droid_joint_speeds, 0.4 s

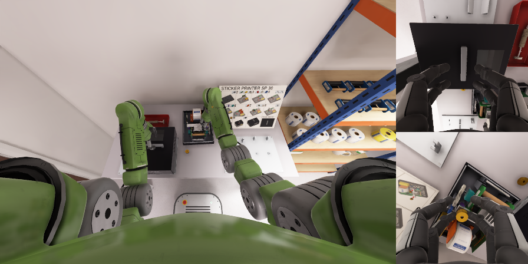R joints -15 18 26 61 133 131 22, 561 -65 114, 0 0 -100, -58 81 0, 32, tips 18 -24 147, 18 24 147, -18 17 148, -18 -18 148. L joints 10 -37 79 72 118 151 -72, 409 253 187, 0 0 -100, 100 0 0, 46, tips 18 31 147, 18 -31 147, -18 -31 146, -18 31 147. Torso joints 848. Base. Head 0 60. Camera 99 1 827, 50 0 -87, 0 -100 0

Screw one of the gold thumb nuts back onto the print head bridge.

[-0.02, 0.04, -0.08, 0.06, -0.02, 0.04, 0.71, 0.75, 0.000, 0.000, 0.000, 0.000, 0.000, 0.000, 0.000, 0.000, 0.000, 0.000, 0.000, 0.000, 0.00, 0.00, 0.00, 0.00, 0.00, 0.00, 0.00, 0.63, 0.000, 0.000, 0.000, 0.000, 0.000, 0.000, 0.000, 0.000, 0.000, 0.000, 0.000, 0.000, 0.000, 0.000, 0.000, 0.000, 0.00, 0.00]
